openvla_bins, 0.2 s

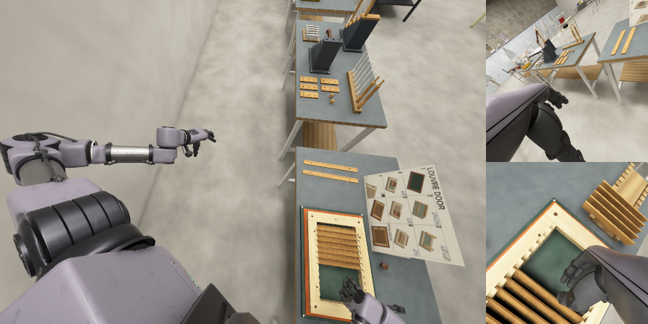R 467 528 716, 8 -32 94, -6 94 33, 14, tips 15 32 124, 22 61 126, 5 61 125, -11 40 66, -27 37 59. L -188 -74 790, 0 40 92, -67 68 -30, 96, tips 15 12 123, 26 -105 124, 5 -106 125, -16 -106 122, -40 -102 103. Base. Camera 954, 0 -40 -92

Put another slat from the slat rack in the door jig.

121 160 111 106 126 130 37 128 128 128 128 128 128 128 128 128 128 128 128 128 128 128 128 128 128 128 128 128 255 128 128 128 128 128 128 128 128 128 128 128 128 128 128 128 128 128 128
